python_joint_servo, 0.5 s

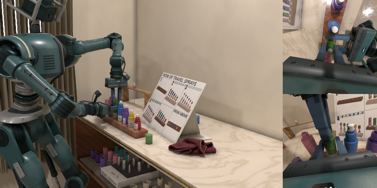R joints 55 7 -111 100 -47 -50 -75, 353 206 95, 56 83 -8, 83 -56 0, 35. L joints 107 54 -119 126 90 -72 -154, 351 204 131, -2 -1 -100, -69 -72 2, 23. Torso joints 409. Base. Camera 957 -1337 497, -28 94 -20, 96 29 0
right.servo_j([0.962, 0.115, -1.944, 1.749, -0.812, -0.872, -1.304])
right.gripper.move(0.035)
left.servo_j([1.860, 0.935, -2.070, 2.208, 1.579, -1.257, -2.682])
left.gripper.move(0.023)
torso.move(0.409)
base.move(0.000, 0.000, 0.000)

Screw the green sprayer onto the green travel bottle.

right.servo_j([0.963, 0.114, -1.946, 1.748, -0.811, -0.869, -1.306])
right.gripper.move(0.045)
left.servo_j([1.863, 0.933, -2.066, 2.207, 1.585, -1.260, -2.690])
left.gripper.move(0.034)
